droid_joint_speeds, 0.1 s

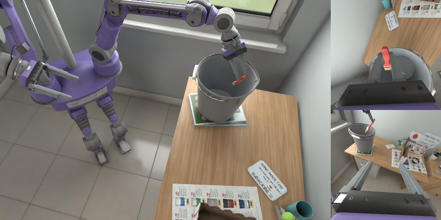R joints 10 -29 73 63 64 85, 350 -47 1233, 51 72 -48, 85 -50 14, 80. L joints 39 22 76 19 52 117, 537 559 1124, 52 19 -83, -21 -91 -34, 21. Torso joints 279. Camera 909 -32 1817, -47 29 -83, 52 86 1

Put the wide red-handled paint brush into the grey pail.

[0.00, 0.01, 0.00, 0.00, 0.00, 0.00, 0.00, 0.17, 0.07, 0.46, 0.21, -0.03, 0.47, 0.86, 0.000]
